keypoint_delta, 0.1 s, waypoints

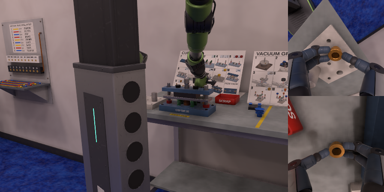R 289 371 1381, 0 100 0, -62 0 -79, 27, tips 0 -22 128, 12 22 130, -12 22 130. L -50 344 1445, 0 100 0, -21 0 98, 23, tips 0 20 128, 12 -20 130, -12 -20 130. Base. Camera 387, -1 23 97, 100 5 0

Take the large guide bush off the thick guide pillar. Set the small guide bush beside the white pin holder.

R500500500505500506496500495t500496500i500504500m500504500 L500502500499500507501499493t500504500i500496500m500496500 B500500500
